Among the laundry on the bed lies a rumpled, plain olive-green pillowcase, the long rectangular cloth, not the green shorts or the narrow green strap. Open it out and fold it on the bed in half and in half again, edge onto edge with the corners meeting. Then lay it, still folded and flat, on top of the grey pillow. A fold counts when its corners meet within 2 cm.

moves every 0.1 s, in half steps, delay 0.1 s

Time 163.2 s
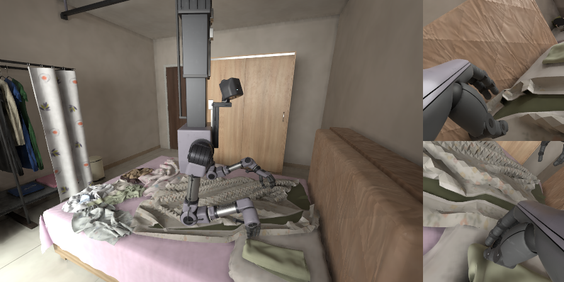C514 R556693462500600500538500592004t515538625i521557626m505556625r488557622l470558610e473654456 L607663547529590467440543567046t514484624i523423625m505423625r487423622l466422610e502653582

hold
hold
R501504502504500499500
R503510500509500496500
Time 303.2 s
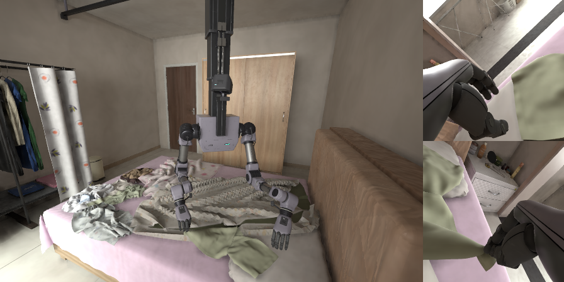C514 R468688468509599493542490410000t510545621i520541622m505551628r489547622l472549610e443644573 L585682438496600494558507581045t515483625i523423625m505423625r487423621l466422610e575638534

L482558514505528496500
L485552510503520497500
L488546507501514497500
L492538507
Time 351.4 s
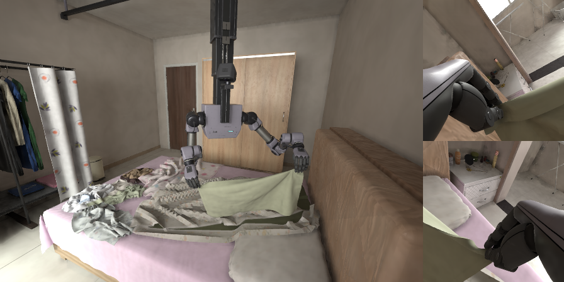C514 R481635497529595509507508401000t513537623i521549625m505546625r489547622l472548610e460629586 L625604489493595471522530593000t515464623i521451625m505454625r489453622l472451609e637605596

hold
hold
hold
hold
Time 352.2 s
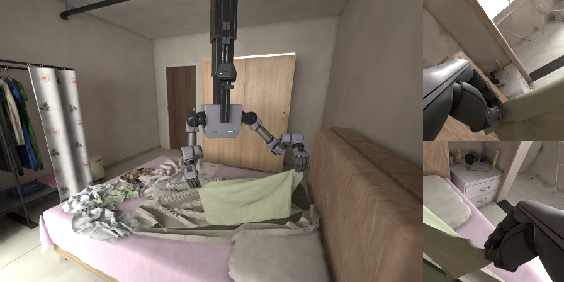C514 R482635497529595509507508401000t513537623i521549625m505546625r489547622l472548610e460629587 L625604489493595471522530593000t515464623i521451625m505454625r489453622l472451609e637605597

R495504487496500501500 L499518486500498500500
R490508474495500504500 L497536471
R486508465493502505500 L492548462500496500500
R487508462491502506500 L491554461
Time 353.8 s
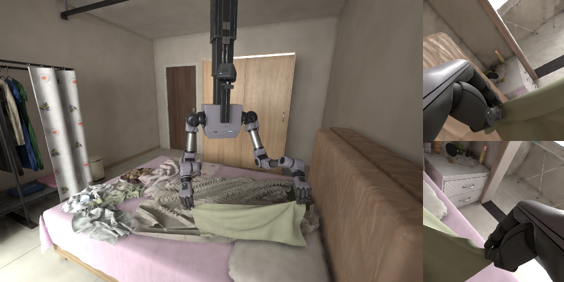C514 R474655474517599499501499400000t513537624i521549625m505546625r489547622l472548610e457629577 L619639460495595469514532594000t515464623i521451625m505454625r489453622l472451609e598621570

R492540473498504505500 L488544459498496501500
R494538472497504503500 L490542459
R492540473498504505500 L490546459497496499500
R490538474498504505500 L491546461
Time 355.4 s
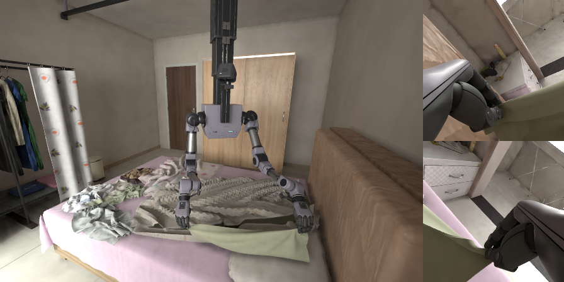C514 R468676460508600495495495400000t513537624i521549625m505545625r489547622l472548610e461629568 L613663438496594466510535593000t515464623i521451625m505454625r489453622l472451609e590613551

hold
hold
hold
hold
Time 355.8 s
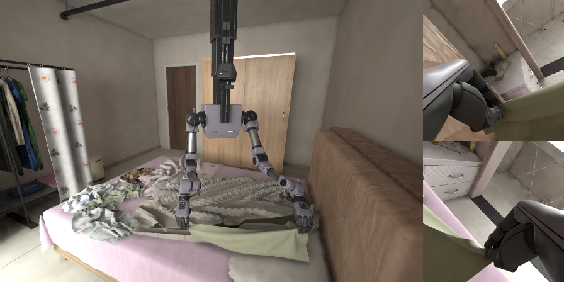C514 R468676459508600495495495400000t513537624i521549625m505545625r489547622l472548610e461629567 L613663438496594466510535593000t515464623i521451625m505454625r489453622l472451609e590613551

B501500500
B507496500
B519489500
B531481500
B538478500
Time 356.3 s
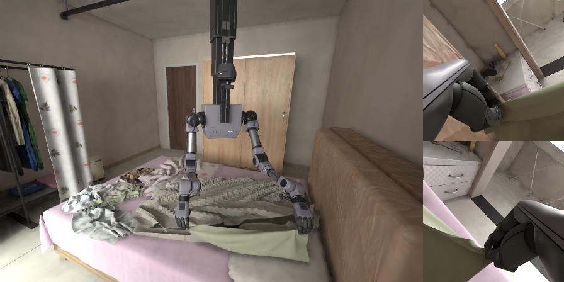C514 R468677457508600495495495400000t513537624i521549625m505545625r489547622l472548610e460629564 L613664436496594466510534593000t515464623i521451625m505454625r489453622l472451609e589613547

B535479501
L500500500 B524486501
hold
hold
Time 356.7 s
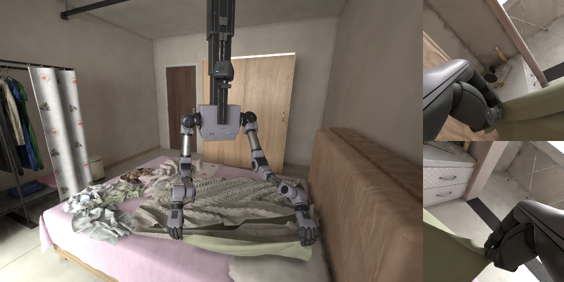C514 R462675438508600494496494400000t513537624i521549625m505545625r489547622l472548610e455629548 L607663417496594465510535593000t515464623i521451625m505454625r489453622l472451609e583613531

hold
hold
hold
hold
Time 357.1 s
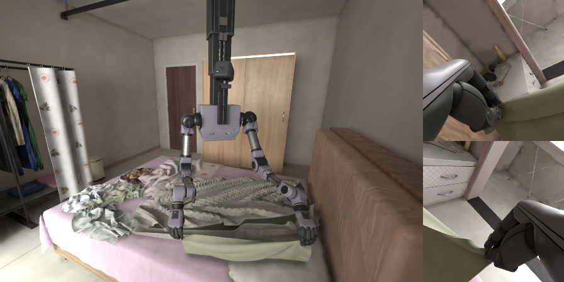C514 R462676440508600495495495400000t513537624i521549625m505545625r489547622l472548610e455629548 L607663419496594466510535593000t515464623i521451625m505454625r489453622l472451609e583613531

hold
hold
hold
hold
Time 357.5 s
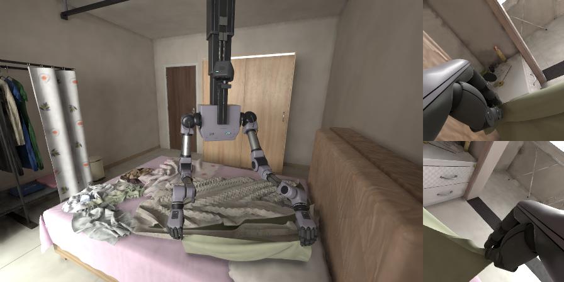C514 R462676440508600495495495400000t513537624i521549625m505545625r489547622l472548610e455629548 L607663419496594466510534593000t515464623i521451625m505454625r489453622l472451609e583613531

hold
hold
R497506486498500501500 L498506490498498501500
R491512471497500503500 L496512478494498500500
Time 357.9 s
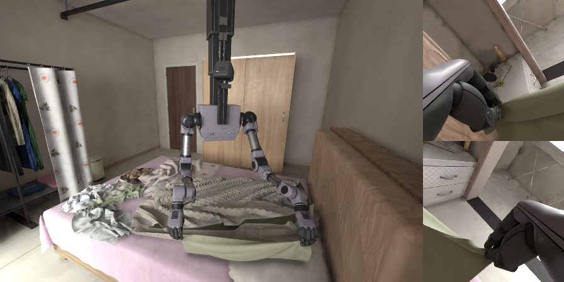C514 R462676440508600495495495400000t513537624i521549625m505545625r489547622l472548610e455629548 L607663418496594465509535593000t515464623i521451625m505454625r489453622l472451609e583613531

R488514464 L495512470494496500500
R490514463497500503500 L495512472494496500500
R491514467497502503500 L495512476494496500500
R492512475497502503500 L498512484496498500500
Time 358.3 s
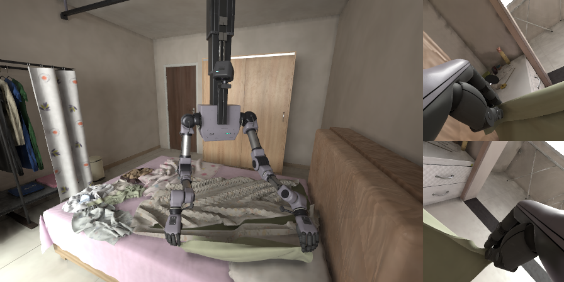C514 R460679432506600493496493400000t513537624i521549625m505545625r489547622l472548610e455628542 L606666412497592461507539592000t515464623i521451625m505454625r489453622l472451609e583609526

R500506504494500502500 L503508507500500500500
R510502537490500502500 L510502532504502499500
R517504560487500501500 L515508556506504500500
R520508563487500501500 L517508560506506500500
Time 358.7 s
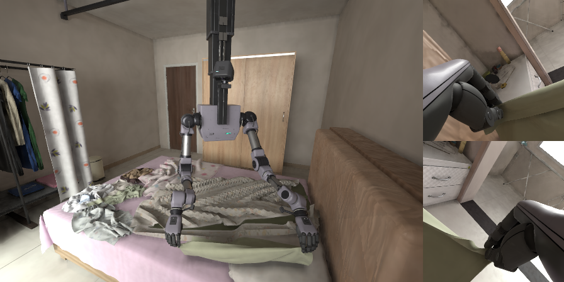C514 R461681434504599487495488401000t513537624i521549625m505545625r489547622l472548610e456629544 L607668415497592462508538592000t515464623i521451625m505454625r489453622l472451609e583610527

R520510557487500501500 L516510552506506500500
R518514553489500500500 L514514546508506499500
R517520554489498500500 L513522549509506501500
R515526556489496500500 L513528551509504501500
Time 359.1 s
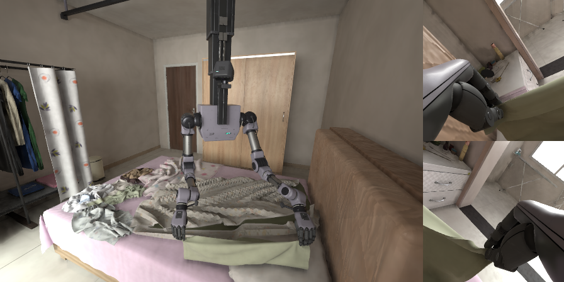C514 R465684448504597478496478403000t513537624i521549625m505545625r489547622l472548610e459630562 L610671428496595468512533594000t515464623i521451625m505454625r489453622l472451609e586617539

R514532553491496499500 L512532547508504499500
R512534547492498501500 L508530542508504499500
R510532541492498501500 L507530536508504499500
R510528537494498500500 L510526531508504499500
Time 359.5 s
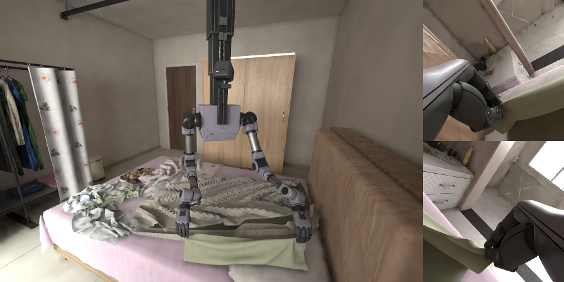C514 R468689457504596472498472404000t513537624i521549625m505545625r489547622l472548610e460629570 L612677437496596473515528595000t515464623i521451625m505454625r489453622l472451609e588620544

R507516523497498499500 L505516519
hold
hold
R499500496
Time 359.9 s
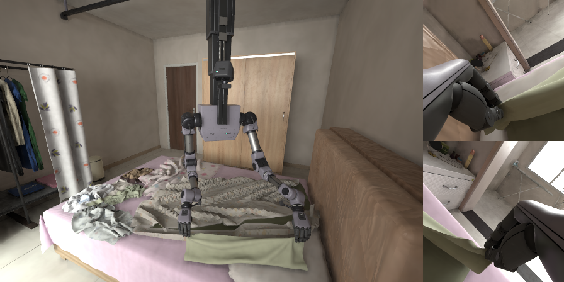C514 R469692461504595470499470404000t513537624i521549625m505545625r489547622l472548610e461628575 L613680440496597476516525596000t515464623i521451625m505454625r489453622l472451609e589620547

hold
hold
R501500502 L501502502
R501502502 L501502502
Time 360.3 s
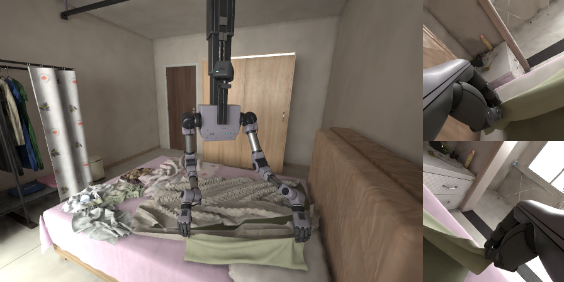C514 R469692461504595470499471404000t513537624i521549625m505545625r489547622l472548610e461628575 L613680441496597476516525596000t515464623i521451625m505454625r489453622l472451609e589620547

hold
L501500502
hold
hold
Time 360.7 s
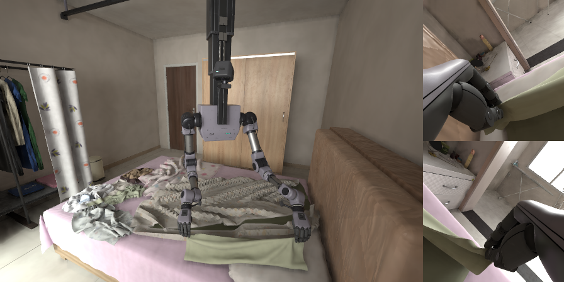C514 R469693461504595471499471404000t513537624i521549625m505545625r489547622l472548610e461628575 L613680441496597476516525596000t515464623i521451625m505454625r489453622l472451609e589620547

hold
hold
hold
hold
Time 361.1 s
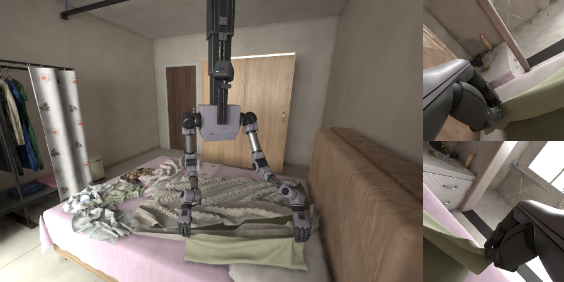C514 R469693461504595471499471404000t513537624i521549625m505545625r489547622l472548610e461628575 L613680441496597476516525596000t515464623i521451625m505454625r489453622l472451609e589620547

hold
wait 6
R506506521497500499500 L507506508502502499500
R514514542 L513514516
R519520555497500499500 L517518521504502499500
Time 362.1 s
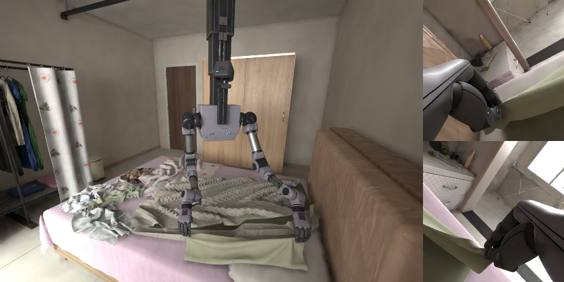C514 R470693464505595470499470405000t513537624i521549625m505545625r489547622l472548610e461628576 L614681442496597476517524596000t515464623i521451625m505454625r489453622l472451609e589620547

R518520553497500497500 L519520521
R518520547 L515516516504500499500
R517518543499498496500 L511516513504500499500
R514522537497498497500 L511522511504502499500
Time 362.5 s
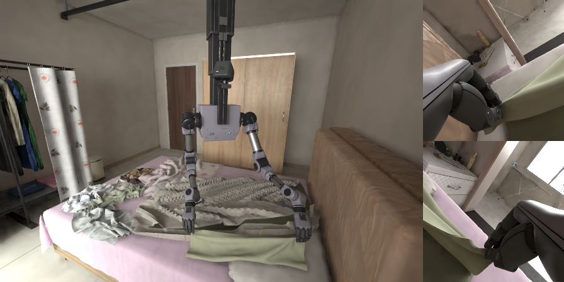C514 R474697475505595468498468405000t513537624i521549625m505545625r489547622l472548610e459626583 L618685446496598479518521596000t515464623i521451625m505454625r489453622l472451609e592621549

R513528534 L513528510504502499500
R509530518497502499500 L508532503504500500500
R505528507 L505534496504500500500
R502524495498502501500 L501534491504500499500
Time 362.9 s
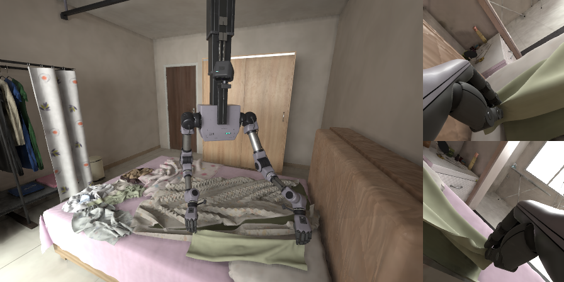C514 R476703481505594467497467406000t513537624i521549625m505545625r489547622l472548610e452625585 L620691448496598482518518597000t515464623i521451625m505454625r489453622l472451609e593619547

R499522492498502501500 L498534490504500499500
R497524493498504501500 L499536492504500499500
R498524494 L499532492504500499500
R500514496 L500520494
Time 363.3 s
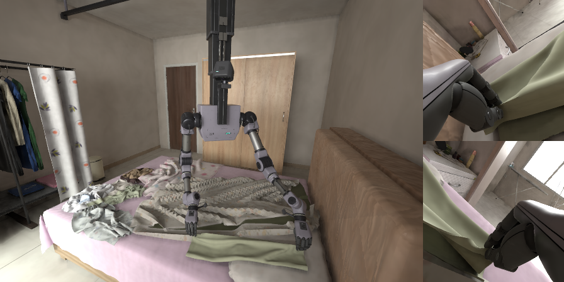C514 R476708479504594465495465406000t513537624i521549625m505545625r489547622l472548610e451626581 L619699446497599484519516597000t515464623i521451625m505454625r489453622l472451609e594615538

R499506498
hold
hold
hold
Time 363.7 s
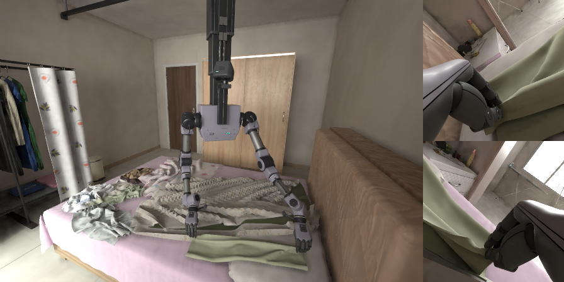C514 R476710479504594465496465406000t513537624i521549625m505545625r489547622l472548610e451626579 L619701445497599485519515597000t515464623i521451625m505454625r489453622l472451609e594612534

hold
R499496486507504502500 L497492493498498501500
R496492474514506503500 L495484487496498501500
R496490467516506502500 L498482484494496500500
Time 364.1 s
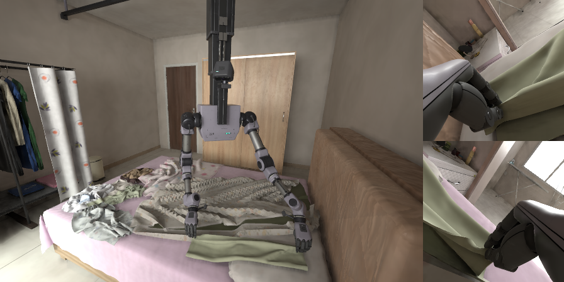C514 R476709476503595470494470405000t513537624i521549625m505545625r489547622l472548610e455627578 L619699444497599484518516597000t515464623i521451625m505454625r489453622l472451609e594612534

R495492470514506503500 L500484483494496500500
R493492471514506503500 L497486486494498502500
R494492472516506502500 L496484484494498502500
R501496480511504502500 L498488488
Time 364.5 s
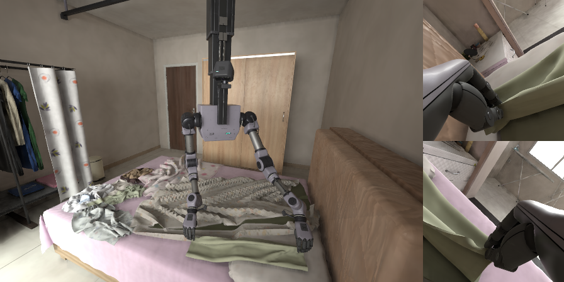C514 R474707470501598480490481402000t513537623i521549625m505545625r489547622l472548610e465628574 L618696440497598479515521597000t515464623i521451625m505454625r489453622l472451609e593613535

hold
R501500502503500501500
hold
hold
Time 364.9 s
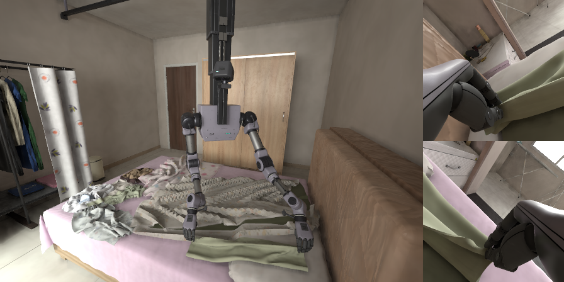C514 R474707470501599483490483402000t513537623i521549625m505545625r489547622l472548610e466628573 L618695440497598479515521597000t515464623i521451625m505454625r489453622l472451609e593613535

hold
hold
hold
R500504500 L500504500
R500516500e500516500 L500516500e498518501
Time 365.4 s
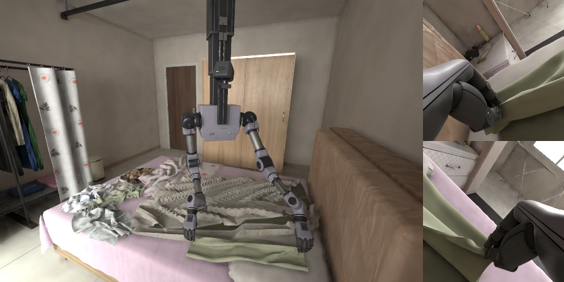C514 R475707470501599483490483402000t513537623i521549625m505545625r489547622l472548610e467628573 L618695440497598479515521597000t515464623i521451625m505454625r489453622l472451609e593613535

R499528498e501532502 L500530500e498536505
R500536500e501540502 L499538503e498544505
R501530502e501530502 L500530500e498532501
R500516500
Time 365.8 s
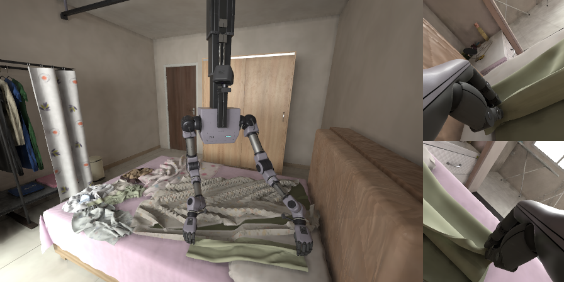C514 R474714470501599483490483402000t513537623i521549625m505545625r489547622l472548610e467634573 L618702440497598479515521597000t515464623i521451625m505454625r489453622l472451609e593618535

hold
L500500500
hold
hold
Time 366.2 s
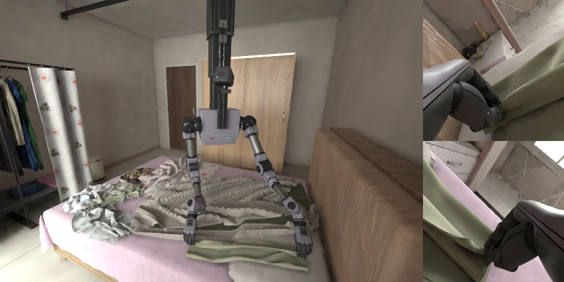C514 R474715469501599483490483402000t513537623i521549625m505545625r489547622l472548610e467636573 L618702440497598479515521597000t515464623i521451625m505454625r489453622l472451609e593620535

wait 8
R500496500 L500498500
R498478494 L500482494498498501500
R496458489 L498462490496498500500
R494444485502498499500 L497448486494498500500
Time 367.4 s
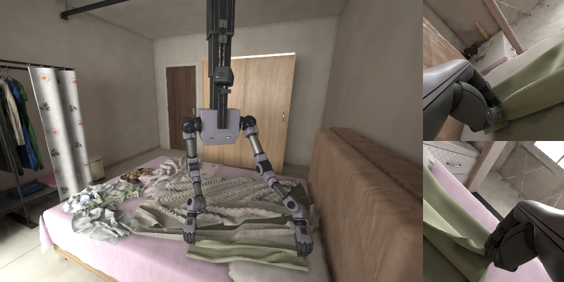C514 R474711469501599483490483402000t513537623i521549625m505545625r489547622l472548610e467635573 L618700439497598478514522596000t515464623i521451625m505454625r489453622l472451609e593621536

R496438484 L495446487494496500500
R496438480502498499500 L496444484492496501500
R495438476 L496444480492498501500
R491442467502498499500 L494448472493498503500
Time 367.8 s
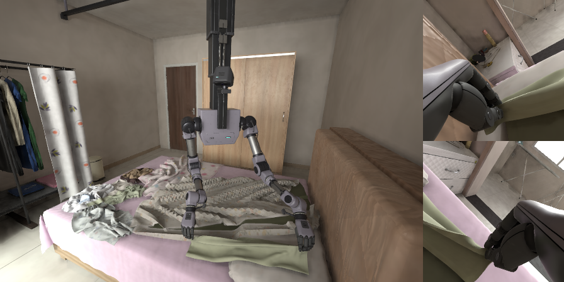C514 R473699465502599484491484402000t513537623i521549625m505545625r489547622l472548610e468635575 L617688436497596473512527595000t515464623i521451625m505454625r489453622l472451609e591625541

R492452458 L491452465493498503500
R490462446504500500500 L491460461492498501500
R488474442504500500500 L492466458492500501500
R487480439504500500500 L492470456492500501500
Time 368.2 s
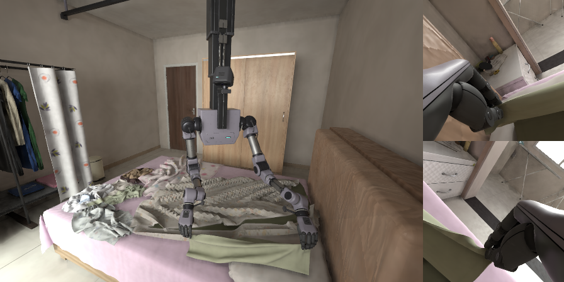C514 R471689455503599486492487401000t513537623i521549625m505546625r489547622l472548610e467636568 L616678428496595468511533594000t515464623i521451625m505454625r489453622l472451609e589624539

R487484439504500500500 L492474456494500500500
R486484437504500500500 L492474456494500500500
R487484439504500500500 L493474454492500501500
R489486444504500499500 L492476458492500501500
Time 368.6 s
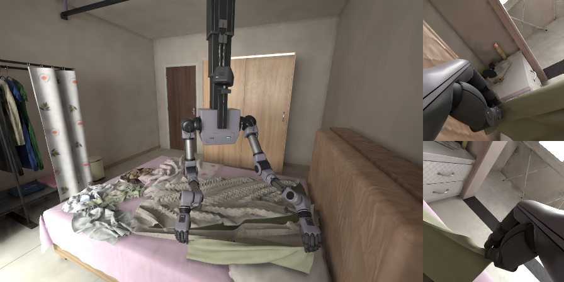C514 R468686442503599490492490401000t513537623i521549625m505546625r489547622l472548610e464637554 L614672418496593463511538592000t515464623i521451625m505454625r489453622l472451609e589619531

R492490456 L494482468494500500500
R499506486 L498506490
R504524516 L505532513498500501500
R507534534498500501500 L508546527496500500500
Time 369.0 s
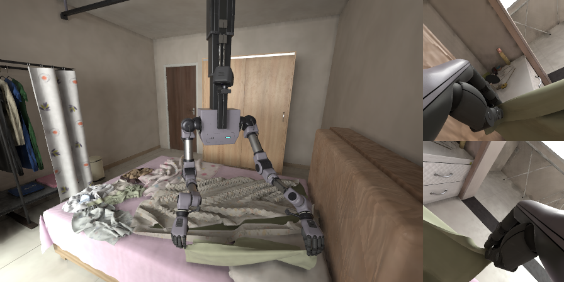C514 R467685435503600491492491401000t513537623i521549625m505546625r489547622l472548610e462636545 L612671413495591459510541591000t515464623i521451625m505454625r489453622l472451609e589615526

R508532538 L505546530
R506528538496500501500 L503540531
R505524541496500501500 L506532532503500501500
R507520546496500500500 L511524539506500500500
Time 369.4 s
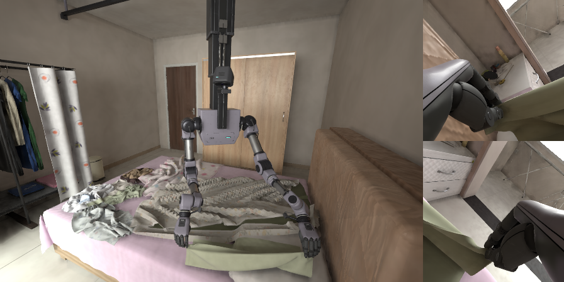C514 R469692443502599489492489401000t513537623i521549625m505546625r489547622l472548610e464637552 L614680419495590458511543590000t515464623i521451625m505454625r489453622l472451609e590617530

R510518548494500500500 L513518544506500500500
R510520548494500500500 L511518545508500499500
R509526546494500500500 L510520541508500499500
R510528543 L507522536508500499500
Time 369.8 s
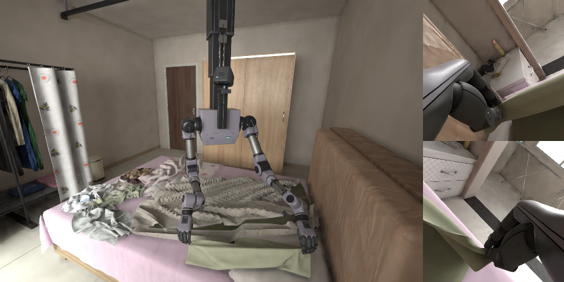C514 R471696454502599485492485401000t513537623i521549625m505546625r489547622l472548610e465637563 L616685429496593463511537592000t515464623i521451625m505454625r489453622l472451609e591622537

R511530541496500500500 L505526535508500499500
R509534539494500500500 L504526533508500499500
R506534538494500500500 L506530532508500499500
R506536538 L505530530508500499500
